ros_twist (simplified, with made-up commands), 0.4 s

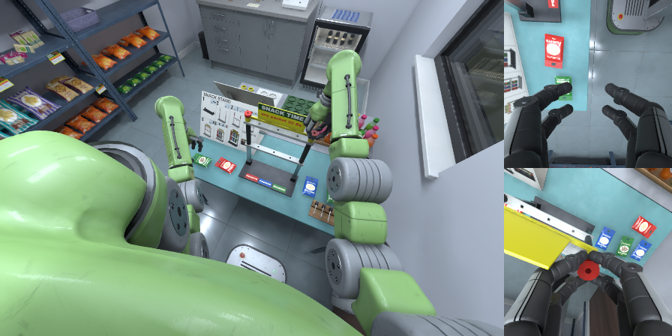R 617 -13 416, 0 0 -100, 45 -89 0, 0, tips 19 -7 146, 18 8 146, -18 9 146, -18 -7 146. L 405 464 288, 0 0 -100, -100 0 0, 45, tips 18 31 146, 18 -30 146, -18 -30 146, -18 30 146. Base. Camera 97 29 920, 47 20 -86, 40 -92 0

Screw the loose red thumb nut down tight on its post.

right_twist: {linear: {x: 0.000, y: 0.000, z: 0.000}, angular: {x: 0.00, y: 0.01, z: 0.00}}
right_gripper: {position: 0.008}
right_thumb: {thumb_x: 0.000, thumb_y: -0.040, thumb_z: 0.008}
right_index: {index_x: 0.000, index_y: 0.048, index_z: 0.014}
right_middle: {middle_x: 0.000, middle_y: 0.050, middle_z: 0.015}
right_ring: {ring_x: 0.000, ring_y: -0.057, ring_z: 0.018}
left_twist: {linear: {x: 0.000, y: 0.000, z: 0.000}, angular: {x: 0.00, y: 0.00, z: 0.00}}
left_gripper: {position: 0.045}
left_thumb: {thumb_x: 0.000, thumb_y: 0.000, thumb_z: 0.000}
left_index: {index_x: 0.000, index_y: 0.000, index_z: 0.000}
left_middle: {middle_x: 0.000, middle_y: 0.000, middle_z: 0.000}
left_ring: {ring_x: 0.000, ring_y: 0.000, ring_z: 0.000}
cmd_vel: {linear: {x: 0.000, y: 0.000}, angular: {z: 0.000}}
